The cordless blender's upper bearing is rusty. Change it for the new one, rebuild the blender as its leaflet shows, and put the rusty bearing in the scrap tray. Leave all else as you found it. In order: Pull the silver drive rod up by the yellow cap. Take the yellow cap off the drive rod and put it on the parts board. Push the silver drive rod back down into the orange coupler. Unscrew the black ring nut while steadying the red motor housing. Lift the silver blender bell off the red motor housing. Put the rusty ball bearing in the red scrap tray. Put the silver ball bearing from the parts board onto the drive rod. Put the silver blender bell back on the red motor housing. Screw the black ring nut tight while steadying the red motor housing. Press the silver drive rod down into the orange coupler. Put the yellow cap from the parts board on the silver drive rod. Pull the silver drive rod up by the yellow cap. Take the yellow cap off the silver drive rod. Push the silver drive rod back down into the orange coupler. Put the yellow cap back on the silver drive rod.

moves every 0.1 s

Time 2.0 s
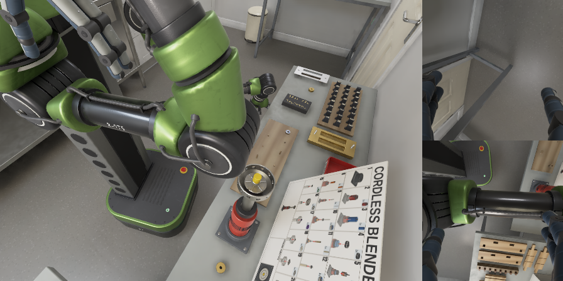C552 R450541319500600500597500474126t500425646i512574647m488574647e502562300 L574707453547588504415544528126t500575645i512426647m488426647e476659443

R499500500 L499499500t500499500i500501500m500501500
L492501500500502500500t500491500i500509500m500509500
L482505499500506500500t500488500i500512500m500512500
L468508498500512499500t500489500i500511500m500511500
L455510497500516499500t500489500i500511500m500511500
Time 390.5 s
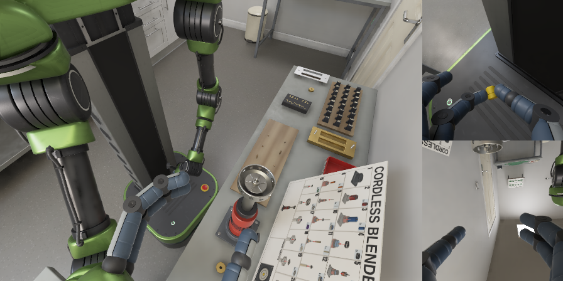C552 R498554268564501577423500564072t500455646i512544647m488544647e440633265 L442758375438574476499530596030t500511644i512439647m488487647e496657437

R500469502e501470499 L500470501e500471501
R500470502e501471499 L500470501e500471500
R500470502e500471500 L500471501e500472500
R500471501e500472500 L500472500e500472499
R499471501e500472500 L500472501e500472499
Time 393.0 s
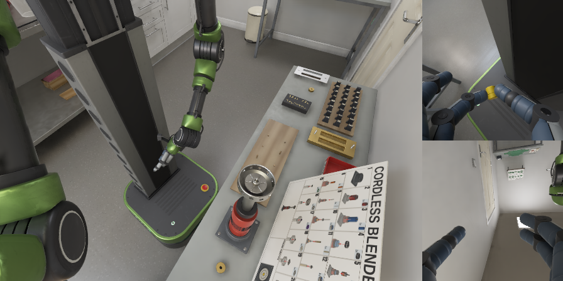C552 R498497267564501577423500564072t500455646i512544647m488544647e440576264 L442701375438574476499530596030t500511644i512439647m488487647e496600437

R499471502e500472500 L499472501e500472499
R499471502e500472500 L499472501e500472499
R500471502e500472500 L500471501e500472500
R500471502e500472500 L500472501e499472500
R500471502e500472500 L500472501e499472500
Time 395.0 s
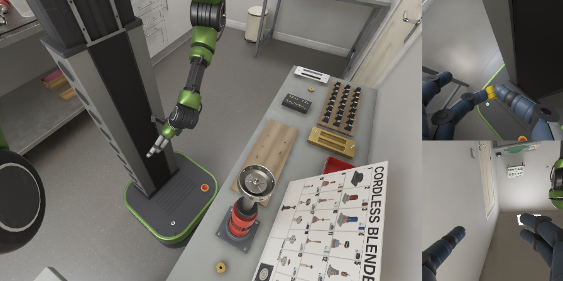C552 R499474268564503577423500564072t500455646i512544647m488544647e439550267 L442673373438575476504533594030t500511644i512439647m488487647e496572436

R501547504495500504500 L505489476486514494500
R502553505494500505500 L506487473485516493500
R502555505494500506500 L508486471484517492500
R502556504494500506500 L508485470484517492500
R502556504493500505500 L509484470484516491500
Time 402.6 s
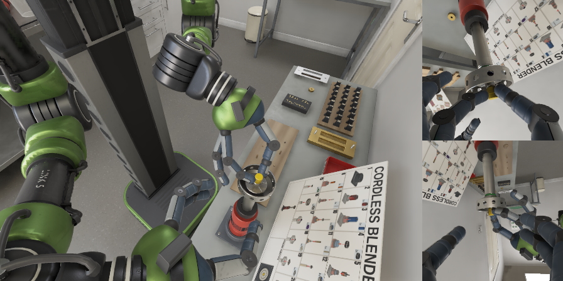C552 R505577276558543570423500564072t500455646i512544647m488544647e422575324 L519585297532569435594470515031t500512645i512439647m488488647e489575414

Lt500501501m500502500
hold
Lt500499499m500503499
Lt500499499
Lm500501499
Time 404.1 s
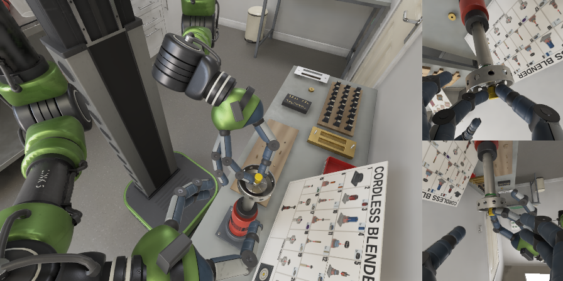C552 R505577276558543570423500564072t500455646i512544647m488544647e422575324 L519585297532569435594470515032t500513645i512439647m488488647e489575413

hold
hold
hold
Lt500503499m500499499
Lt500502499m500498500
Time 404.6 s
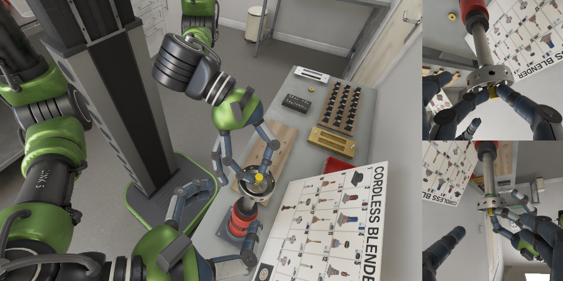C552 R505577276558543570423500564072t500455646i512544647m488544647e422575324 L519585297532569435594470515033t500515644i512439647m488489647e489575413

Lt500502499
Lt500504501m500499500
Lt500503501m500501500
hold
hold
hold
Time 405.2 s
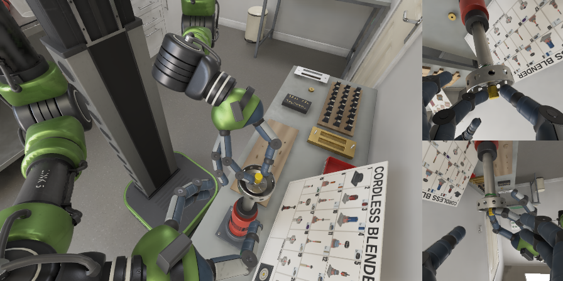C552 R505577276558543570423500564072t500455646i512544647m488544647e422575324 L519585297532569435594470515037t500518645i512439647m488488647e489575413

hold
L499499502
L498499502
L498498503
L497497503
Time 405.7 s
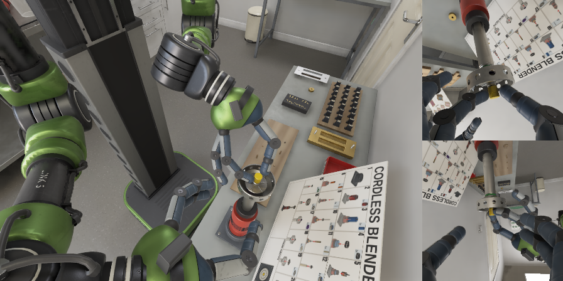C552 R505577276558543570423500564072t500455646i512544647m488544647e422575324 L518585297532569435594470515037t500518645i512439647m488489647e489575414

L497490504
L497484504
L497481503503503500500
L498482502506505501500t500501501
L498487501509508501500
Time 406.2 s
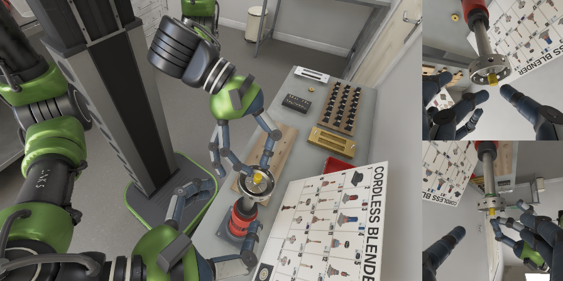C552 R505577276558543570423500564072t500455646i512544647m488544647e422575324 L517579298530571437595470511038t500519645i512439647m488489647e489575412

L499491501511509501500
L499494501512509501500
L499494501512509501500
L499494501512510501500
L499495500512510501500
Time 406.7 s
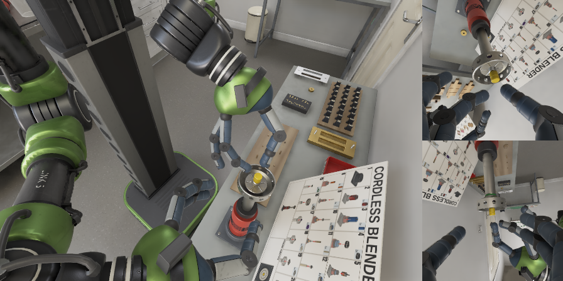C552 R505577276558543570423500564072t500455646i512544647m488544647e422575324 L517577298521582446596471494038t500519646i512439647m488489647e489574407

L499495500511510501500
L499495500511509501500
L499494500511509501500
L499494500512509501500
L498494500512510501500
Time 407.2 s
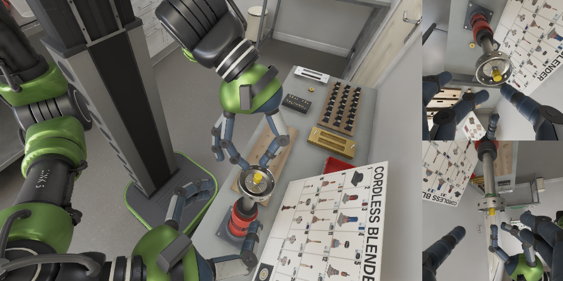C552 R505577276558543570423500564072t500455646i512544647m488544647e422575324 L516576297513590458594475477038t500519646i512439647m488489647e490574400

L499495500512510501500
L499495500512510501500
L499495500512510501500
L499495500512510501500
L499495501512509501500
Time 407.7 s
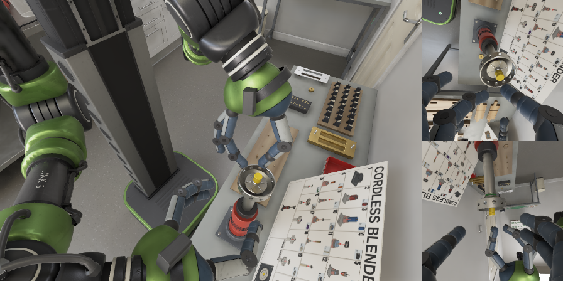C552 R505577276558543570423500564072t500455646i512544647m488544647e422575324 L516574297507596472590482460038t500519646i512439647m488489647e491572392

L498495501511509501500
L498495500511509501500
L498496500512510501500
L498495500512510501500
L499495500512510501500
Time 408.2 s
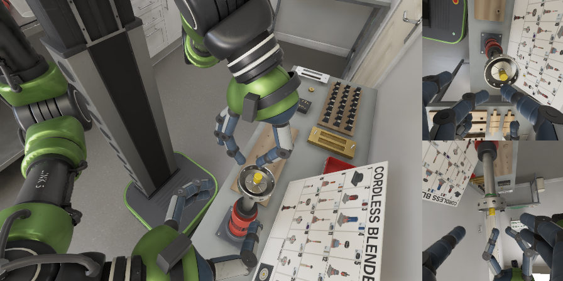C552 R505577276558543570423500564072t500455646i512544647m488544647e422575324 L515573297502599487584491447038t500519646i512439647m488489647e492570384

L499496500511509501500
L499498500510508501500
L499500500508507501500
hold
hold
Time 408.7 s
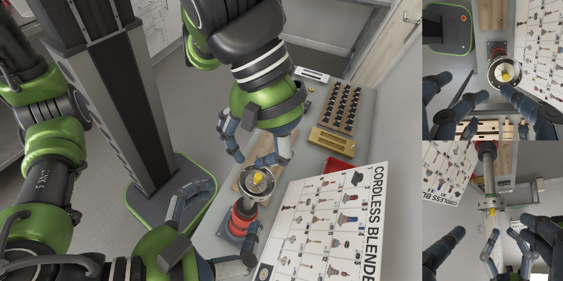C552 R505577276558542570423500564072t500455646i512544647m488544647e422575324 L515572297500600499579499438038t500519646i512439647m488489647e493567377

L500500502501501500500
hold
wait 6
Lt500503501i500499500m500497501
Lt500516504i500496500m500482504
Lt500532505i500492501m500460505
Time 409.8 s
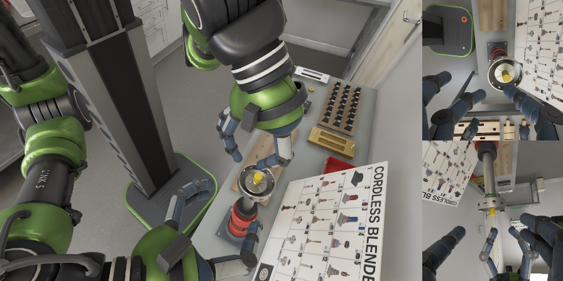C552 R505577276558542570423500564072t500455646i512544647m488544647e422575324 L515572297500600500578500438045t500523647i512438647m488485648e493567377

Lt500543501i500490500m500450501
Lt500539497i500495501
Lt500525495i500495499m500478496
Lt500514496m500484496
Lm500489497
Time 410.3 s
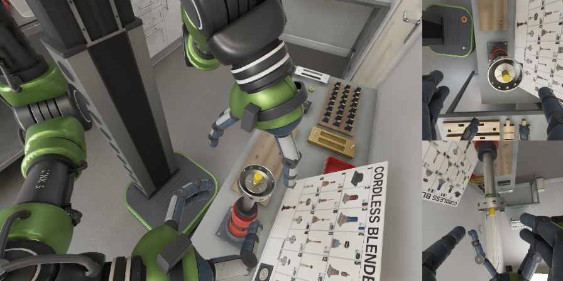C552 R505577276558542570423500564072t500455646i512544647m488544647e422575324 L515572297500600500578500438126t500573646i512427647m488431648e493567377

hold
Lt500492499i500509500m500507498
Lt500488499i500513500m500511499
Lt500489499i500512500m500510499
Lt500489500i500511500m500511500
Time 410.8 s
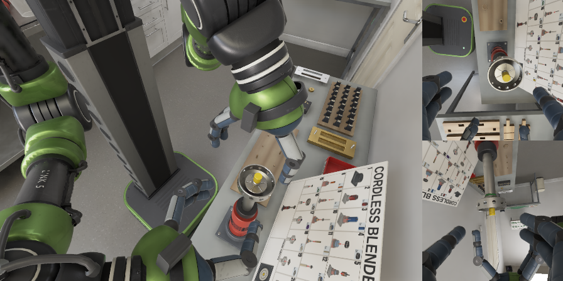C552 R505577276558542570423500564072t500455646i512544647m488544647e422575324 L515572297500600500578500438107t500563645i512440647m488438647e493567377

Lt500488500i500512500m500512500
Lt500487500i500512500m500512500
Lt500488500i500512500m500511500
Lt500488500i500512500m500512500
Lt500488500i500512500m500512500
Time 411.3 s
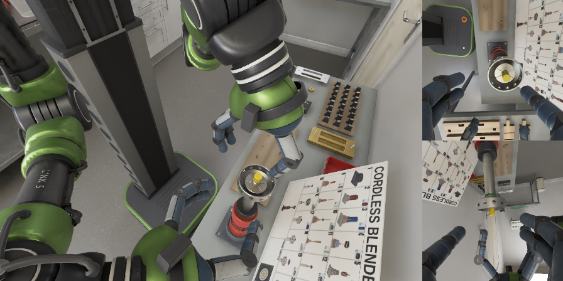C552 R505577276558542570423500564072t500455646i512544647m488544647e422575324 L515572297500600500578500438071t500545646i512457647m488456647e493567377

Lt500488500i500512500m500512500
Lt500488500i500512500m500512500
Lt500488500i500512500m500512500
Lt500488500i500512500m500512500
Lt500498500i500501500m500502500
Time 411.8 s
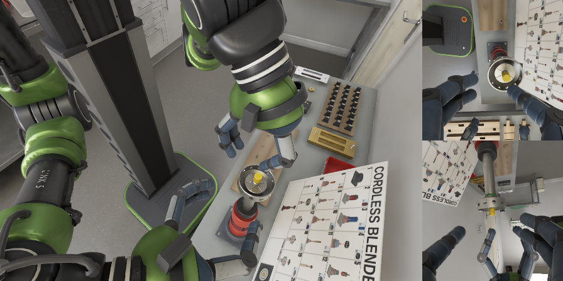C552 R505577276558542570423500564072t500455646i512544647m488544647e422575324 L515572297500600500578500438036t500527646i512474647m488473647e493567377

Lt500493498i500506499m500506499
Lt500498500i500501500m500502500
Lt500493499i500506499m500506499
Lt500499501i500502500m500503500
Lt500497499i500503499m500503499
Lt500492497i500507498m500507498
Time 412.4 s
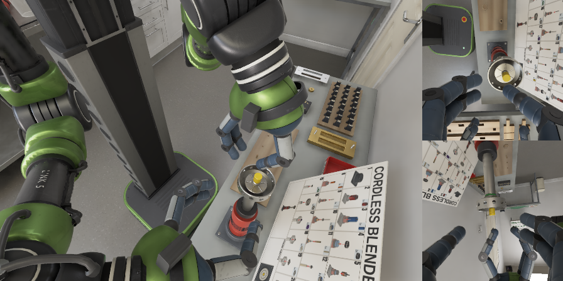C552 R505577276558542570423500564072t500455646i512544647m488544647e422575324 L515572297500600500578500438027t500522645i512478646m488478646e493567377

Lt500498500i500501500m500501500
L499500502t500496499i500503500m500503500
L499502502t500505502i500497501m500498501
L500506502i500498501m500498501
L500510502
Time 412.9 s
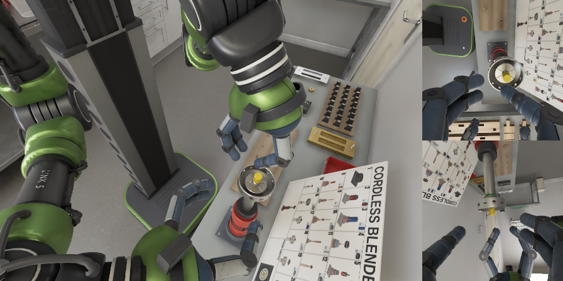C552 R505577276558542570423500564072t500455646i512544647m488544647e422575324 L514573297500600500578500438023t500521645i512480646m488480646e493568378

L500512502
L500513502
L500512501
L500509501
hold
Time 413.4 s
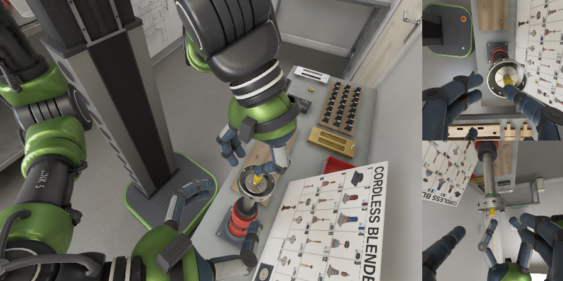C552 R505577276558543570423500564072t500455646i512544647m488544647e422575324 L515578297500600500578500438026t500522645i512479646m488479647e493569380

L500502502
hold
hold
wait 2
L500501501
hold
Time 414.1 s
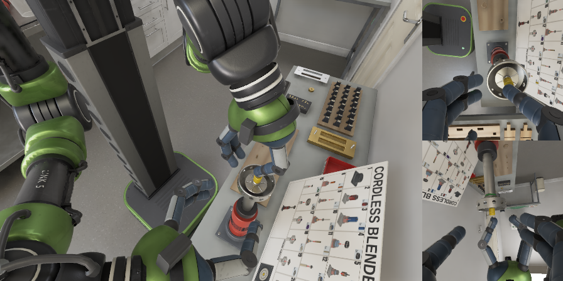C552 R505577276558542570423500564072t500455646i512544647m488544647e422575324 L515579297500600500578500438026t500522645i512479646m488479647e493569381

L500502501
L500502502
hold
L499501502
L499501501
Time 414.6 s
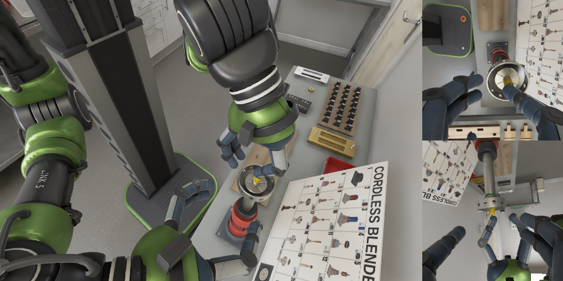C552 R505577276558542570423500564072t500455646i512544647m488544647e422575324 L515580297500600500578500438026t500522645i512479646m488479647e493569381

L499502501
hold
L500503502
hold
L500499501t500501501
hold
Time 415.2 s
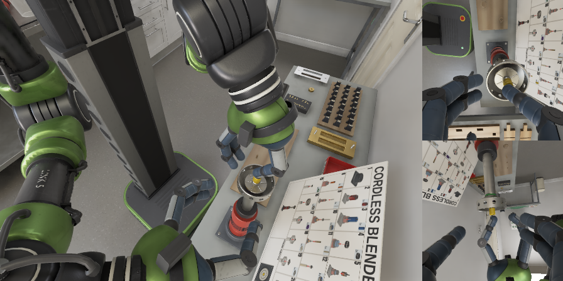C552 R505577276558543570423500564072t500455646i512544647m488544647e422575324 L515580297501600499578499438025t500522645i512479646m488479647e493569381

hold
L500500502t500501501
hold
hold
L500501502t500501500
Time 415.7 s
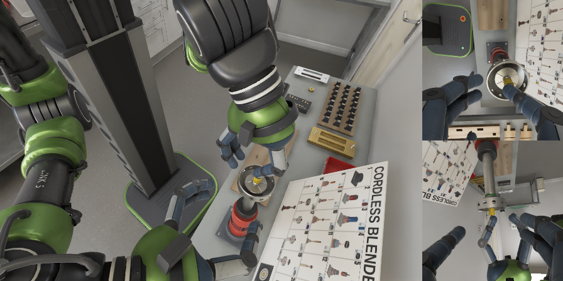C552 R505577276558543570423500564072t500455646i512544647m488544647e422575324 L515579297501600500578499438026t500522646i512479646m488479647e493569381

L500502502
hold
hold
hold
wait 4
Lt500502500
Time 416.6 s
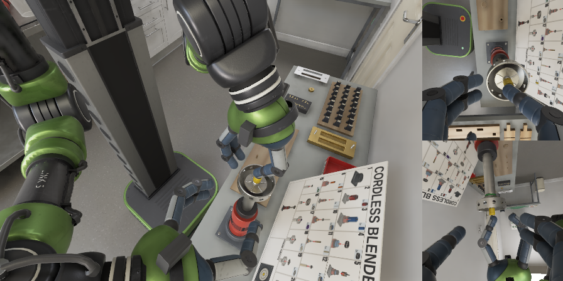C552 R505577276558542570423500564072t500455646i512544647m488544647e422575324 L515580297501600499578499438026t500522645i512479646m488479647e493569381

hold
hold
L500502501
Lt500501501
hold
L500502502
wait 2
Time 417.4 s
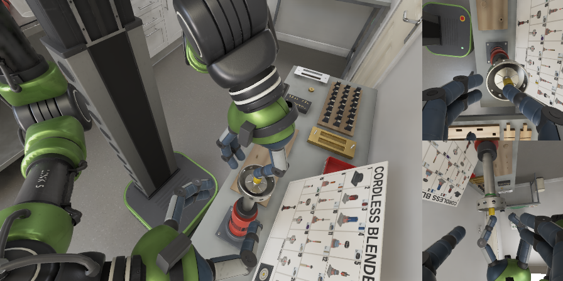C552 R505577276558543570423500564072t500455646i512544647m488544647e422575324 L515580297501600499578499438026t500522645i512479646m488479647e493569381

hold
hold
Lt500502501
hold
L499503502
hold
hold
L500503502
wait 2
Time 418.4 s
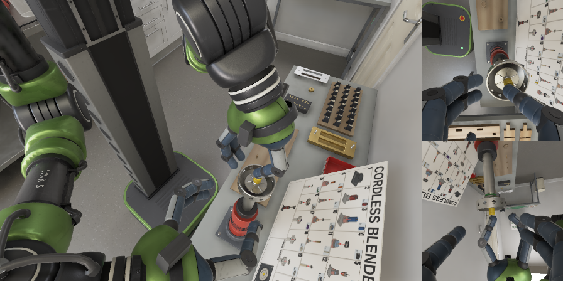C552 R505577276558543570423500564072t500455646i512544647m488544647e422575324 L515580297501600499578499438026t500522645i512479646m488479647e493569381

hold
hold
L500504502
L500505502
hold
hold
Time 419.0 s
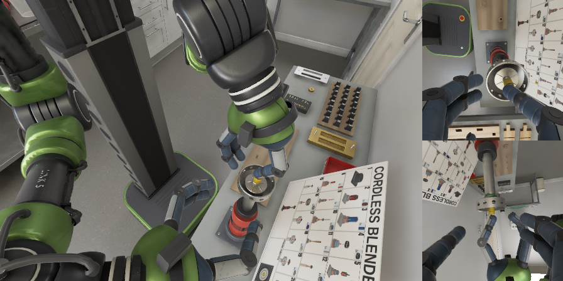C552 R505577276558543570423500564072t500455646i512544647m488544647e422575324 L515580297501600499578499438026t500522645i512479646m488479647e493569382

Lt500502502
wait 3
Lt500503501
hold
hold
Lt500503501
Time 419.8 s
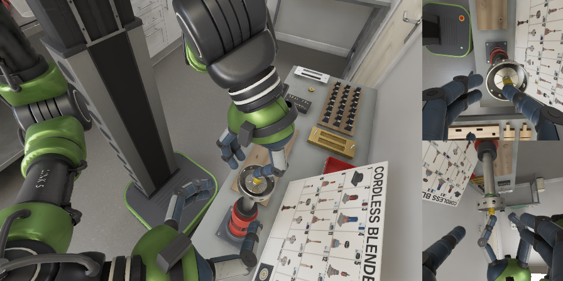C552 R505577276558543570423500564072t500455646i512544647m488544647e422575323 L515580297501600499578498438026t500522646i512479646m488479647e493569382

L499503502
L499501502
L500499502
L500497502t500503500
L500493502
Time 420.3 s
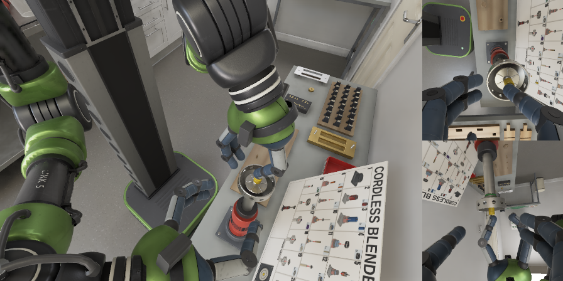C552 R505577276558543570423500564072t500455646i512544647m488544647e422575323 L515580297501600500578499438027t500523646i512479646m488479647e493569381

L500488502
L499484502t500499499
L499482502t500498499
L500483502
L500486501
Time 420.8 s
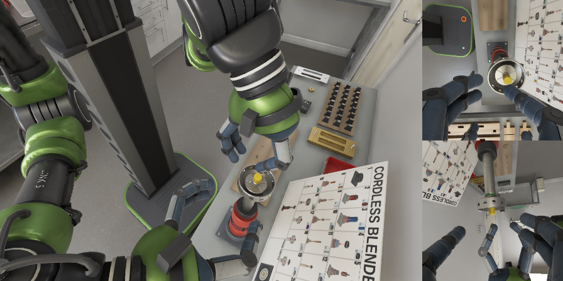C552 R505577276558543570423500564072t500455646i512544647m488544647e422575324 L515574297500600500578499438027t500523645i512479646m488479647e493568378

Lt500499500
hold
L500498502
hold
hold
hold
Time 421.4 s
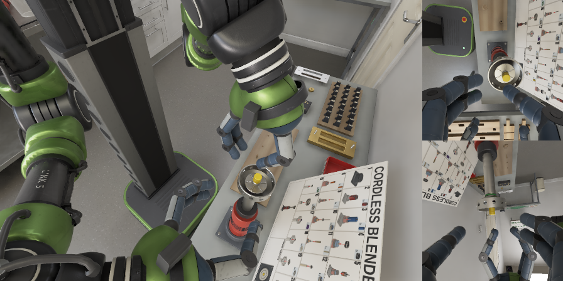C552 R505577276558542570423500564072t500455646i512544647m488544647e422575324 L515572297500600500578500438026t500522645i512479646m488479647e493567377

R493498494t500496500i500505500m500505500 L504498510t500505500i500495500m500495500
R485496485t500490500i500510500m500510500 L509496519t500513500i500487500m500487500
R477494476m500510500 L517494533t500521500i500479500m500479500
R474493471 L523492544t500525500i500474500m500474500
R475493473 L527490552t500522500i500477500m500478500
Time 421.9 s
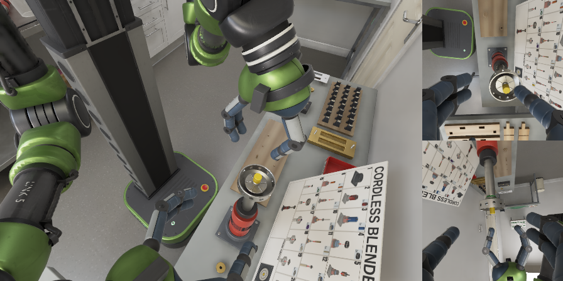C552 R499576269558542570423500564090t500446646i512553647m488553647e423574320 L519571305500600500578499438064t500542646i512460647m488460647e494569382

R478494477 L528490556
R485496486 L527490555
L526491552t500502500
R497499498 L521492542
L516494532
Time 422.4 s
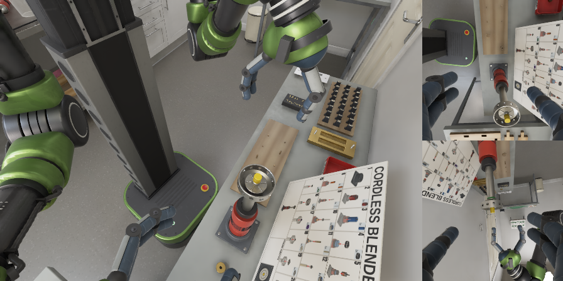C552 R494575263558542570423500564092t500445646i512554647m488554647e424574315 L529567326500600499578499438092t500555645i512446647m488447647e496572394

L509497520m500499500
hold
hold
hold
hold
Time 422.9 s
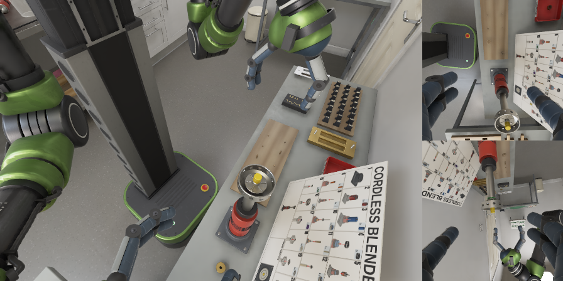C552 R494575263558542570423500564092t500445646i512554647m488554647e424574315 L531566331500600500578500438092t500555646i512446647m488446647e496573397

hold
R500499502
hold
hold
hold
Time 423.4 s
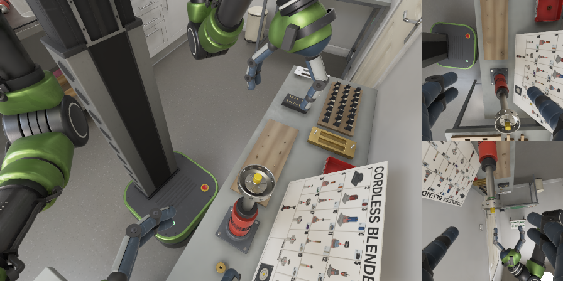C552 R494574263558543570423500564092t500445646i512554647m488554647e424574315 L531566331500600500578500438092t500555645i512446647m488446647e496573396

hold
hold
hold
hold
hold
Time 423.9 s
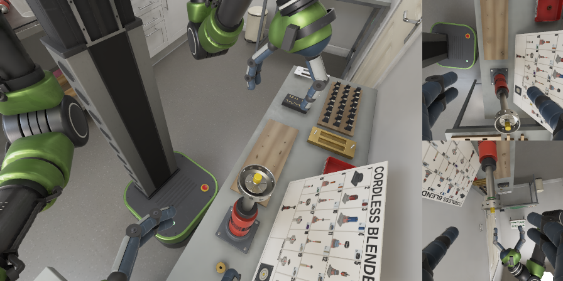C552 R494574263558543570423500564092t500445646i512554647m488554647e424574315 L531566331500600500578500438092t500555645i512446647m488446647e496573396

done
